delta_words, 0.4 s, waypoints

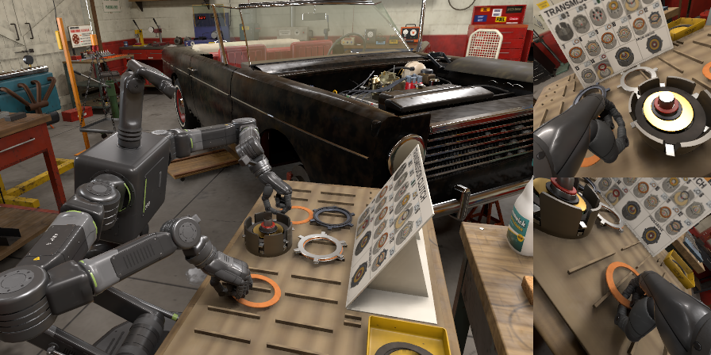R -95 631 742, 0 100 0, 100 0 8, 0, tips 18 39 105, 20 51 106, 7 43 68, -9 40 60, -21 39 54. L 15 586 1054, -8 95 -29, -96 0 28, 0, tips 17 -40 106, 19 -50 107, 7 -44 68, -10 -41 60, -21 -41 55. Base. Camera 642, -1 40 92, 100 3 0

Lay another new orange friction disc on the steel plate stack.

R up 7t500503500i500498500m500500506r499500506l500500505 L right 0t501498499i501502499m500500501r499501501l500500500 B500500500
